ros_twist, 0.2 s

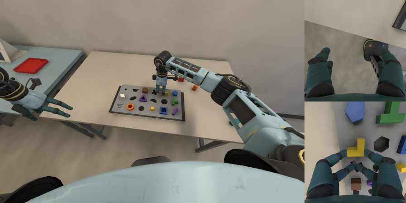R 543 -118 44, -2 -2 -100, -97 26 2, 32, tips 18 -24 130, 19 25 131, -19 8 126, -19 -8 126. L 378 399 164, 0 0 -100, 0 -100 0, 112, tips 19 66 131, 19 -66 131, -19 -66 131, -19 66 131. Base. Camera 124 -7 562, 55 -7 -83, -13 -99 0

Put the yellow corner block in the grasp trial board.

right_twist: {linear: {x: -0.002, y: 0.001, z: -0.022}, angular: {x: 0.00, y: 0.00, z: 0.00}}
right_gripper: {position: 0.018}
right_thumb: {thumb_x: 0.000, thumb_y: 0.000, thumb_z: 0.000}
right_index: {index_x: 0.000, index_y: 0.000, index_z: 0.000}
right_middle: {middle_x: 0.000, middle_y: 0.000, middle_z: 0.000}
right_ring: {ring_x: 0.000, ring_y: 0.000, ring_z: 0.000}
left_twist: {linear: {x: 0.000, y: 0.000, z: 0.000}, angular: {x: 0.00, y: 0.00, z: 0.00}}
left_gripper: {position: 0.112}
left_thumb: {thumb_x: 0.000, thumb_y: 0.000, thumb_z: 0.000}
left_index: {index_x: 0.000, index_y: 0.000, index_z: 0.000}
left_middle: {middle_x: 0.000, middle_y: 0.000, middle_z: 0.000}
left_ring: {ring_x: 0.000, ring_y: 0.000, ring_z: 0.000}
cmd_vel: {linear: {x: 0.000, y: 0.000}, angular: {z: 0.00}}
